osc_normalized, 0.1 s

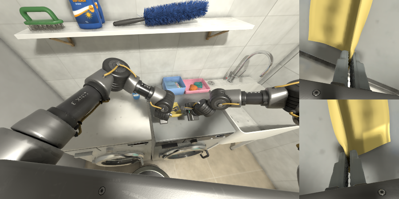R 525 -198 399, 37 25 -89, 89 19 42, 5. L 494 -50 399, 44 -8 -89, -89 -19 -42, 5. Base. Head 5 50. Camera 127 7 1006, 64 6 -77, 9 -100 0

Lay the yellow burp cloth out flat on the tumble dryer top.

[-0.059, -0.013, -0.048, 0.007, -0.012, -0.003, 0.89, -0.061, -0.011, -0.048, -0.002, -0.011, 0.000, 0.88, 0.000, 0.000, 0.000, 0.000, 0.000]
